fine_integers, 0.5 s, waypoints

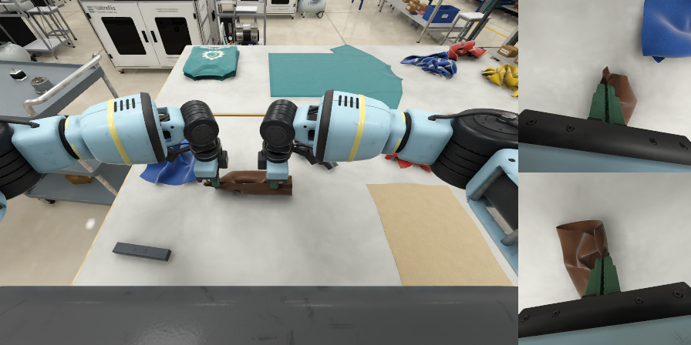R 487 -42 894, 1 0 -100, -100 2 -1, 2. L 499 124 886, 1 0 -100, 100 -1 1, 2. Base. Head 0 52. Camera 162 0 1359, 62 0 -79, 0 -100 0
48719,-4196,89426,-21972,22403,-54,180,49907,12424,88598,22279,22076,76,221,0,0,0,2,9080

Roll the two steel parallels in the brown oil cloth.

54890,-4370,90755,-21652,22086,-733,0,55037,12566,89637,21955,21747,776,555,-7,1,-1,-9,9071
